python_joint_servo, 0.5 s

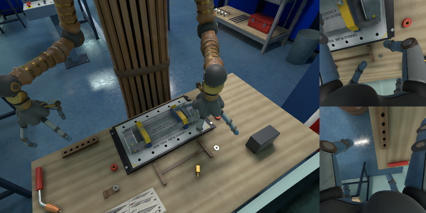R joints -21 -26 52 116 21 -99 15, 300 -520 151, 0 0 -100, 76 -64 0, 149, tips 0 -84 179, 144 0 159, 0 85 179, -146 0 158. L joints -66 -18 48 112 14 -100 -22, 449 209 133, -1 0 -100, -72 69 1, 77, tips 0 55 179, 146 0 157, 0 -41 174, -146 0 157. Torso joints 694. Base. Camera 885 -69 813, -65 11 -75, 23 97 -6
right.servo_j([-0.358, -0.456, 0.903, 2.030, 0.360, -1.722, 0.266])
right.gripper.move(0.149)
right.move_thumb(0.000, -0.084, 0.179)
right.move_index(0.144, 0.000, 0.159)
right.move_middle(0.000, 0.085, 0.179)
right.move_ring(-0.146, 0.000, 0.158)
left.servo_j([-1.160, -0.316, 0.842, 1.955, 0.247, -1.745, -0.378])
left.gripper.move(0.077)
left.move_thumb(0.000, 0.055, 0.179)
left.move_index(0.146, 0.000, 0.157)
left.move_middle(0.000, -0.041, 0.174)
left.move_ring(-0.146, 0.000, 0.157)
torso.move(0.694)
base.move(0.000, 0.000, 0.000)

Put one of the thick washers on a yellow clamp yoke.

right.gripper.move(0.150)
right.move_index(0.147, 0.000, 0.157)
right.move_ring(-0.145, 0.000, 0.158)
left.servo_j([-1.063, -0.202, 0.888, 1.883, 0.163, -1.754, -0.147])
left.gripper.move(0.041)
left.move_thumb(0.000, 0.031, 0.163)
left.move_middle(0.000, -0.027, 0.163)
